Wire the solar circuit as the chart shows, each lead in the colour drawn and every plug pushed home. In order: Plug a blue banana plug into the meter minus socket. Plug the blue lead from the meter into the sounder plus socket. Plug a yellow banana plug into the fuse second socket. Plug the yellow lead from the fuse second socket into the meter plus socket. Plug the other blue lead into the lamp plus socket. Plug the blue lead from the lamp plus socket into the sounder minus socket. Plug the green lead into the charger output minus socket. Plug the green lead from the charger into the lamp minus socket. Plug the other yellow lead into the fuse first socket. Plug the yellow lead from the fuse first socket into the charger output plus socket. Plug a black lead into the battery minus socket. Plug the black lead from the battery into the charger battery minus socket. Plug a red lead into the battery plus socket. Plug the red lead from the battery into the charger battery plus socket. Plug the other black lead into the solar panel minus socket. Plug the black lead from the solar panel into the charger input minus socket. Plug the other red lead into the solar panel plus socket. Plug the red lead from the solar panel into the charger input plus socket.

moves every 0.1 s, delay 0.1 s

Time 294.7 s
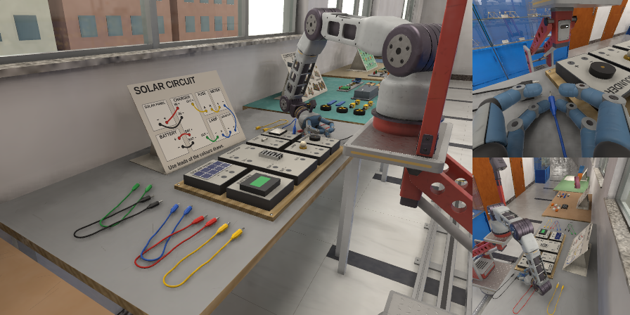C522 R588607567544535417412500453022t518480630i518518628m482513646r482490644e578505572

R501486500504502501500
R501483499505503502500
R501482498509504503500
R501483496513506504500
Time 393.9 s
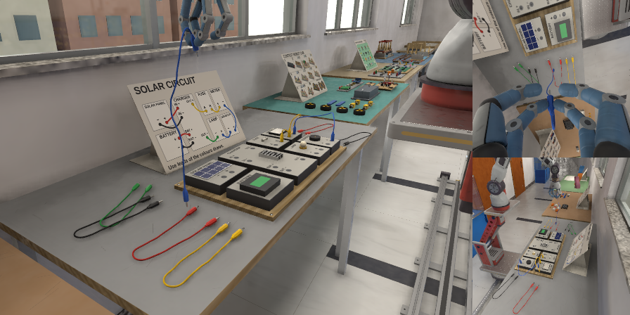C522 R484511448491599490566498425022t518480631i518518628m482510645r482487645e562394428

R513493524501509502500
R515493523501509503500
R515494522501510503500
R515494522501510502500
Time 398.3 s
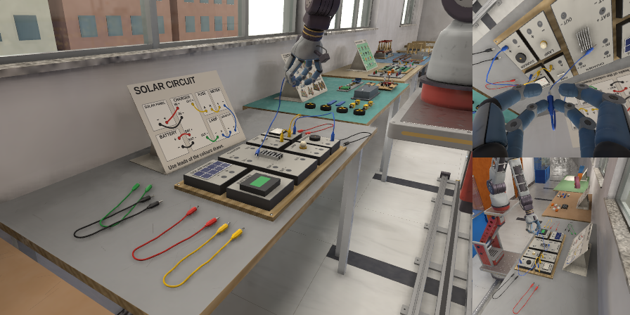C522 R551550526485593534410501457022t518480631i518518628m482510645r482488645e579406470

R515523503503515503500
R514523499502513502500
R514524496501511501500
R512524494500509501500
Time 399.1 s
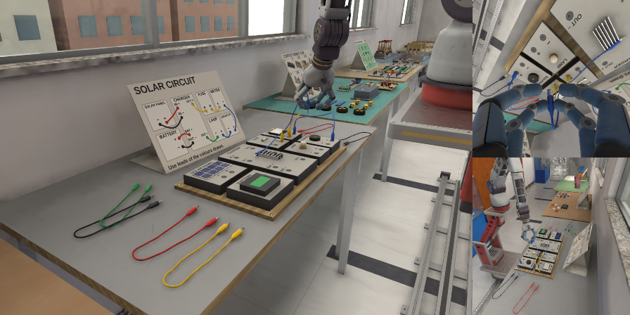C522 R562569523492592539401498486022t518480631i518518628m482510645r482488645e575419483

R512524491499507501500
R511524491499507500500
R512523491500507500500
R512523491500507500500
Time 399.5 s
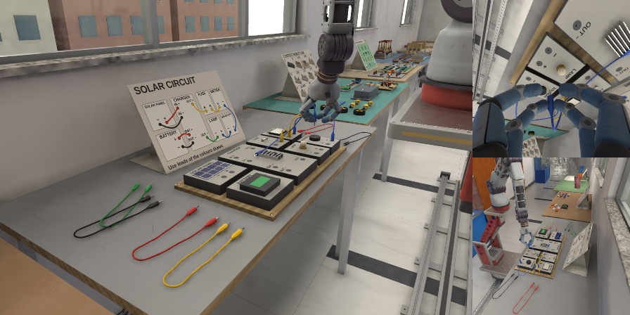C522 R567579520496592539400497495022t518480631i518518628m482510645r482488645e573427489

R512523492500507500500
R509524493500506500500
R506522495500504500500
R503519497500502500500
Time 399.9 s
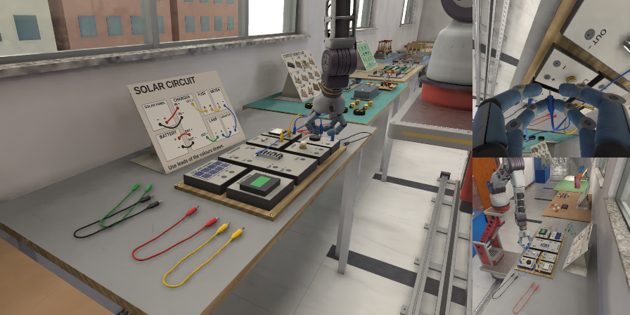C522 R571588517499592539400497504022t518480631i518518628m482510645r482488645e571436495

R501515498
R501511499
R500506500
hold
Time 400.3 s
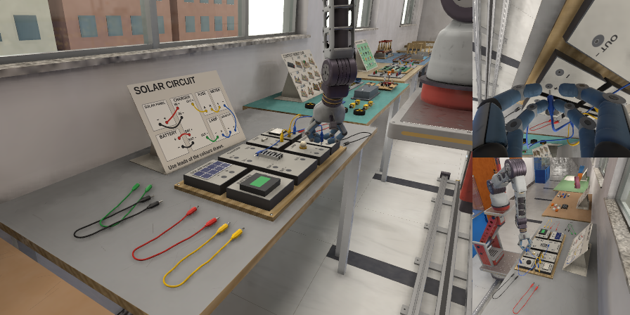C522 R572593517499592539400497504022t518480631i518518628m482510645r482488645e570441497

hold
hold
R500500500500500501500
R500502500501500501500
R501503500502500501500
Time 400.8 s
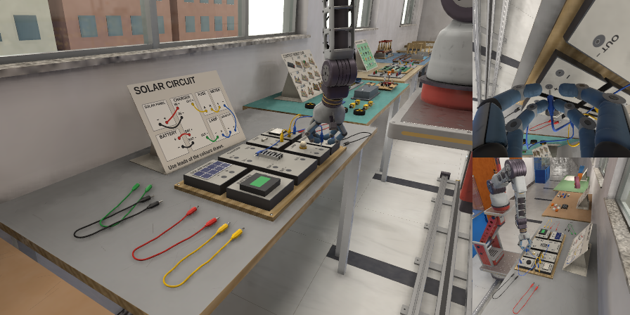C522 R572593517498592539400496504022t518480631i518518628m482510645r482488645e570441497

R501504500502500501500
R502504500502500502500
R502504500503500502500
R502504500
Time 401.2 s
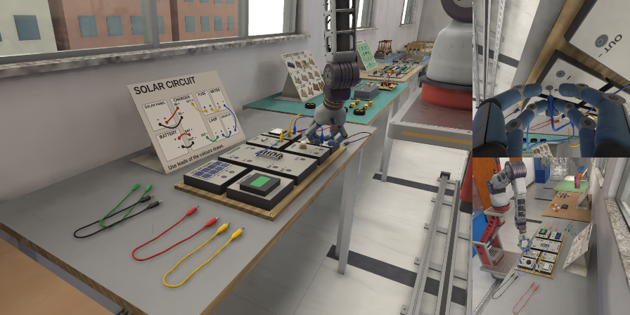C522 R572595517496591541400494504022t518480631i518518628m482510645r482488645e571444499

R501503500
R500502500
R500502500
R500502500
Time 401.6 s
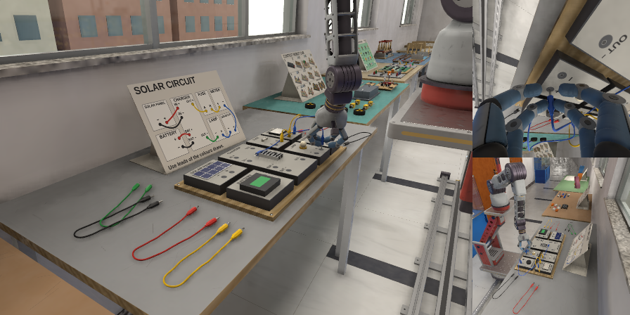C522 R572596517496590543400493504022t518480631i518518628m482510645r482488645e571445500

R500503500
R500503500
hold
R500501500
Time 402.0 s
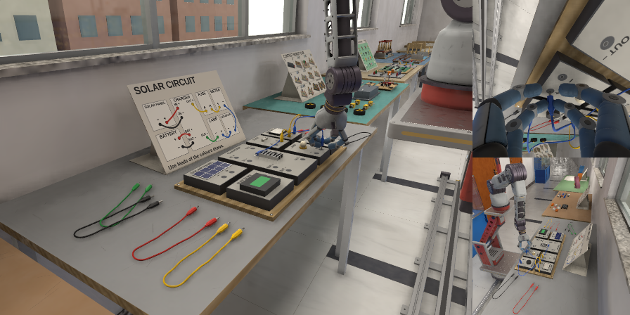C522 R572597517496590543400493504022t518480631i518518628m482510645r482488645e571446500

R500501500
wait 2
R500502500
R500503500
R500504499
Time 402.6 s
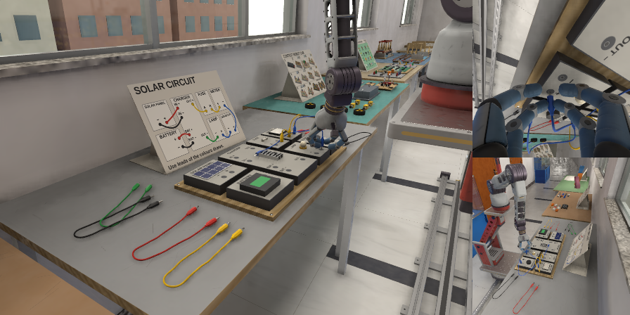C522 R572597517496590543400494504022t518480631i518518628m482510645r482488645e570447500

R500504499
R500504500
R500504500
hold
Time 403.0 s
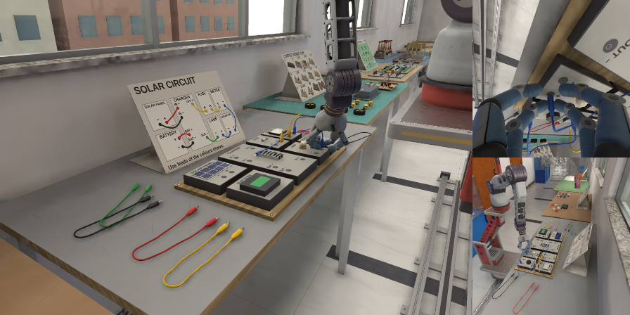C522 R572599517496590543400494504022t518480631i518518628m482511645r482488645e570448501

hold
hold
hold
hold
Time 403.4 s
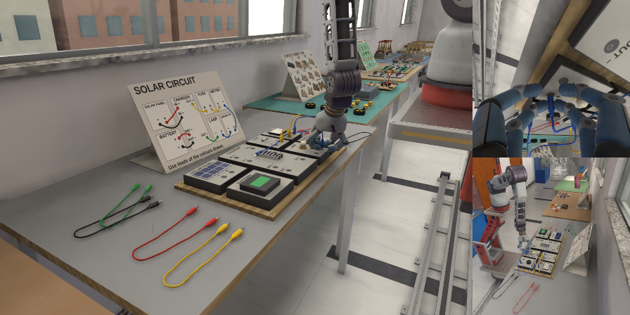C522 R572599517496590543400493504022t518480631i518518628m482510645r482488644e570449501

Rm500507499r500492499
Rr500493499
Rm500507498r500493498
Rm500508501r500494501
Rm500503502r500499502
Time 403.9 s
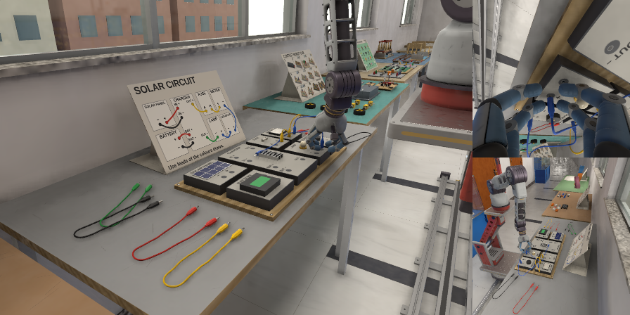C522 R572599516496590543400494504022t518480630i518518628m482518643r482481643e570449501

Rm500501503r500502503
Rm500498502r500503502
hold
Rr500501501
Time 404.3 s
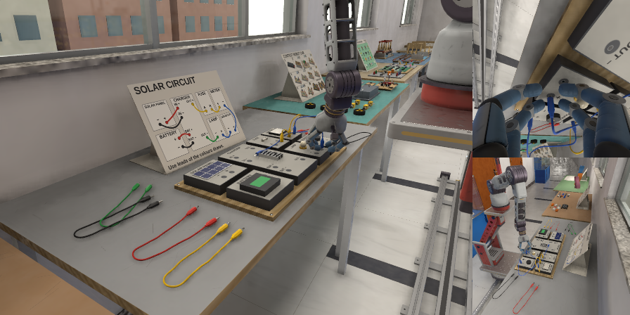C522 R572599516496590543400493504022t518480631i518518628m482518647r482482646e570449501

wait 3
R500498501499500499500
R500495501498500498500
R500492501497500497500
R500490501496500496500
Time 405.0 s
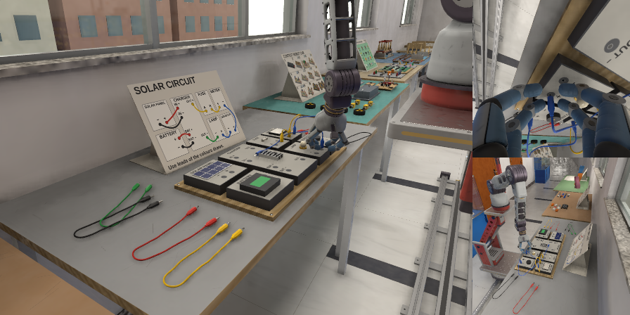C522 R572598517497591541400495504022t518480631i518518628m482518647r482482647e570446500

R500491501497500497500
R500493501498500498500
hold
R500499500499500499500
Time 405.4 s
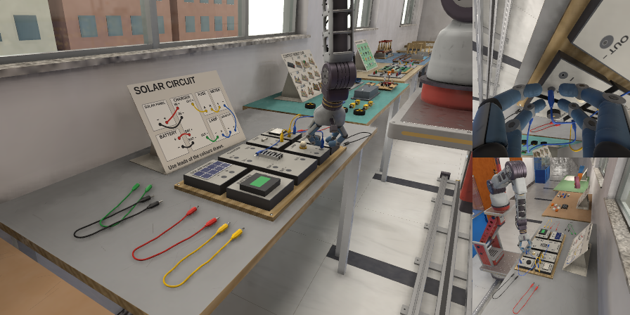C522 R573595517501593538400499504022t518480631i518518628m482518647r482482647e570442498

hold
hold
hold
Rm500491499r500509499
hold
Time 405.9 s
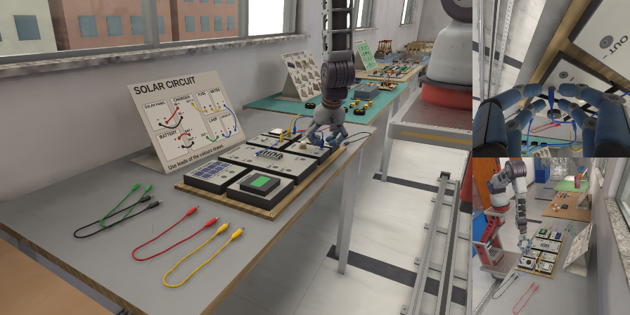C522 R573595517502593537400500504022t518480631i518518628m482518647r482482647e570442498

Rm500491499r500510499
Rm500494499
Rm500491499r500509499
Rm500490498r500511497
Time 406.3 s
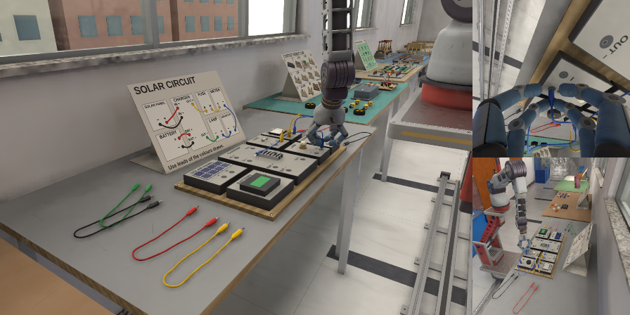C522 R573595517502593537400500504022t518480630i518518628m482511646r482490647e570442498

R500500500m500490498r500512496
Rm500487496r500515494
Rm500485493r500515493
hold
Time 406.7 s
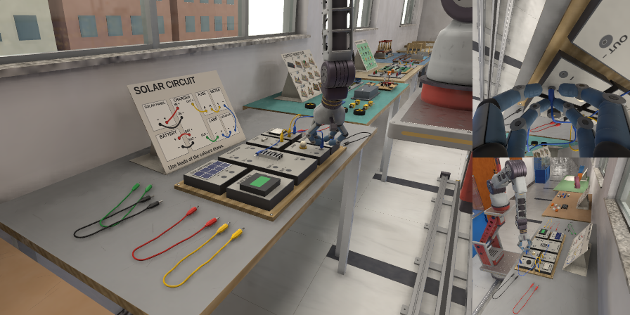C522 R573594517502593537400500504022t518480631i518518628m482510648r482491647e570442497

hold
R500502500
R500504500
R500505500
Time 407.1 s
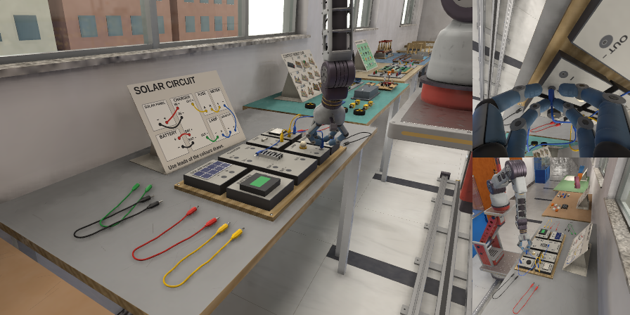C522 R573595517502593538400500504022t518480631i518518628m482510647r482491647e570442498

R500505500
R500505500m500495498r500504498
R500506500m500492496r500507496
R501507500m500489495r500509495
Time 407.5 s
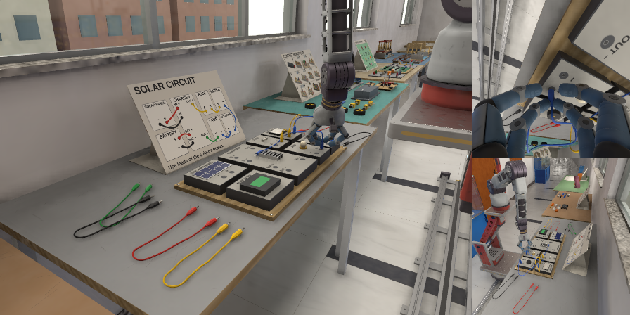C522 R573596517502592538400500504022t518480630i518518628m482510647r482490647e569443498

R501508500m500486494r500513494
R500507500m500485493r500514494
R500506500m500486494r500513495
R500506500
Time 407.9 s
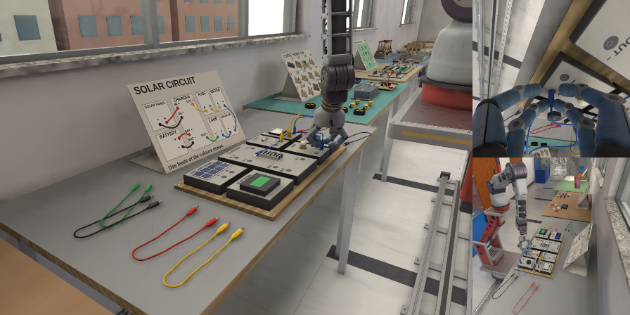C522 R573597517501592538400500504022t518480630i518518628m482509646r482490646e569445499

hold
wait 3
R500503499
R500500499
R501498500
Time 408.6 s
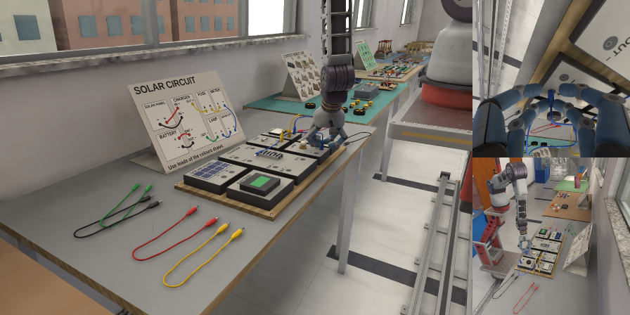C522 R573597517502592538400500504022t518480630i518518628m482509646r482489646e569444498

R501496500
Rm500496499r500506499
Rm500493498r500508498
R500499500m500491497r500511497
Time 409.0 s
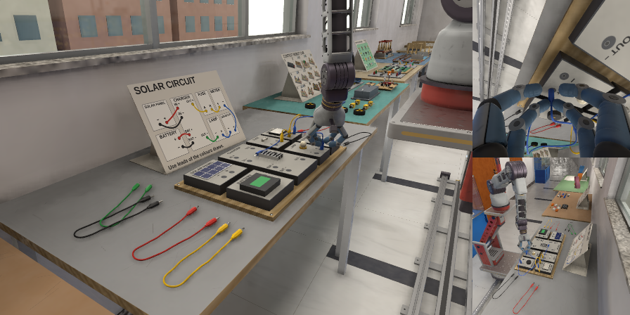C522 R573596517502593537400500504022t518480631i518518628m482510647r482491647e570443498

Rm500488496r500512496
Rm500487495r500514494
Rm500503498r500493499
Rm500507499
Rr500493499
Rm500509500r500491500
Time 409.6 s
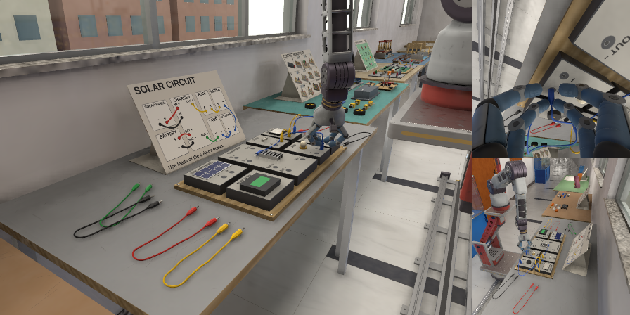C522 R573596517502593537400500504022t518480631i518518628m482513646r482487646e570443498

Rm500504501r500496501
hold
hold
Rr500501500
hold
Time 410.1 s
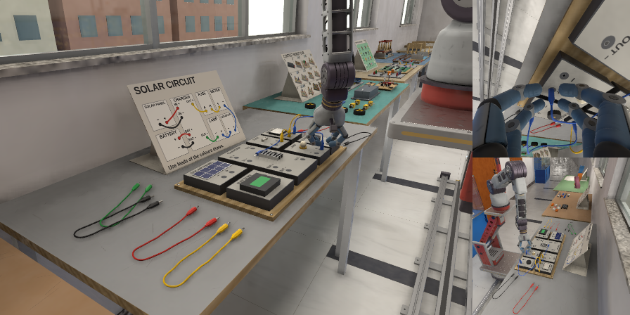C522 R573596517502593537400500504022t518480631i518518628m482518647r482482647e570443498

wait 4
R499495499
R499490496
R497483492499501501500
R493481490498502502500
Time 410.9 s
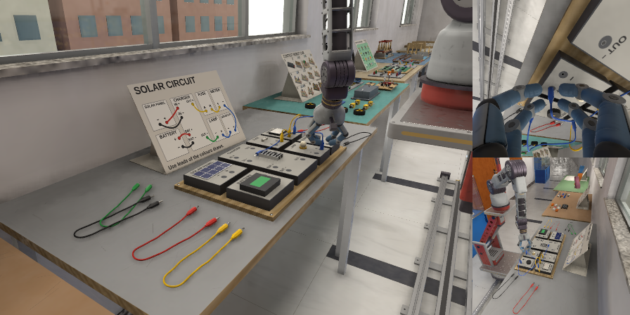C522 R573593516501593537400500504022t518480630i518518628m482518647r482482647e570439496

R484481489497504505500
R475486489494507508500
R469492491492509510500
R466497493491510510500
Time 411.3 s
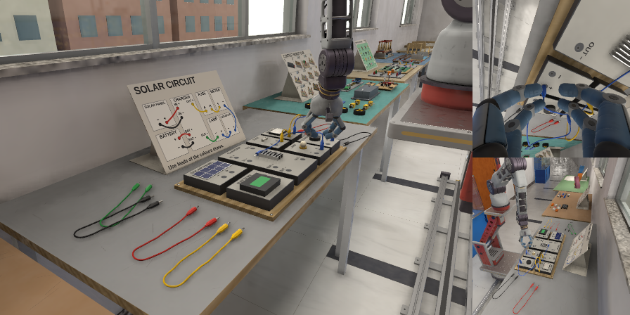C522 R565586511496595532401492512022t518480630i518518628m482518647r482482647e567432490

R464500493490510508500
R462500494490510506500
R461499495490509504500
R460499495491509503500
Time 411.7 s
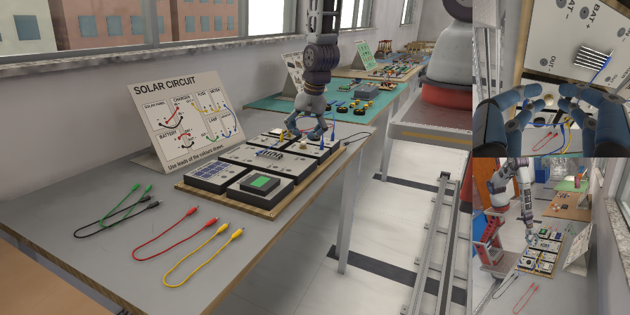C522 R550586508491598520405485528022t518480630i518518628m482518647r482482647e561431486

R460500495492509501500
R460501494493509499500
R460502494494508497500
R459502494496508495500
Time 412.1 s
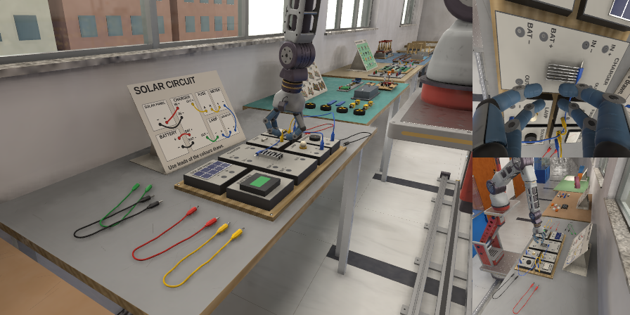C522 R534586505492599510409488541022t518480630i518518628m482518647r482482647e552433481

R459503493498508493500
R461505493500508493500
R469510494501507494500
R477514496502505495500
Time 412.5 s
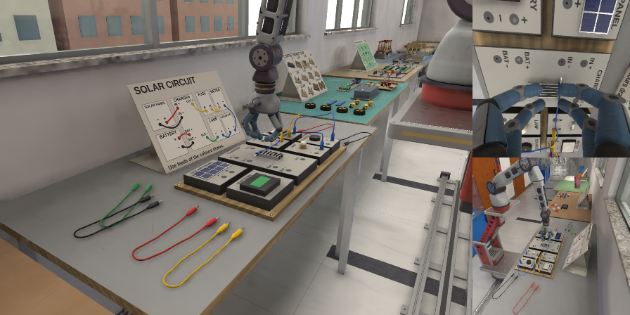C522 R518588503502600508414498550022t518480630i518518628m482518647r482482647e541438474

R487515497502503497500
R492513499
hold
R499503500
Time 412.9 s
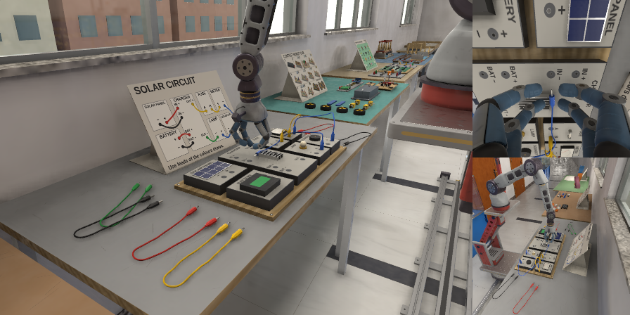C522 R513593502506599510416500554022t518480630i518518628m482518647r482482647e536443473

hold
hold
hold
R501502499
R501505499
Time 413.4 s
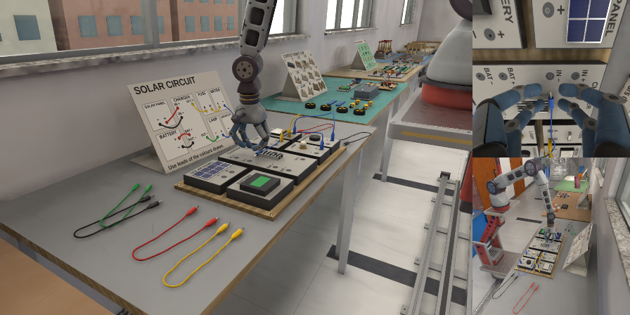C522 R513594502506599510415500553022t518480630i518518628m482518647r482482647e536444473

R500506499
R500506500
R500506500
R500506500
